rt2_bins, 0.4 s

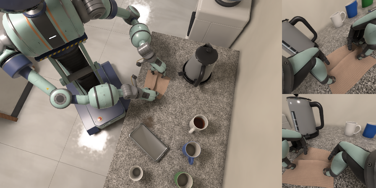R 460 342 14, -31 42 -86, 81 59 0, 20, tips 16 22 124, 15 71 125, 6 43 74, -10 40 66. L 385 423 18, 3 -5 -100, -80 -60 1, 29, tips 15 -16 125, 15 -77 126, 6 -44 74, -10 -40 66. Camera 775 108 1089, -29 14 -95, 49 87 -2

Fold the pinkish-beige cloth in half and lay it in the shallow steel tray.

0 128 128 129 128 128 128 199 127 127 129 128 128 128 128 128 128 128 128 128 129 129 123 128 128 123 178 128 128 128 128 128 128 128 128 128 128 128 128
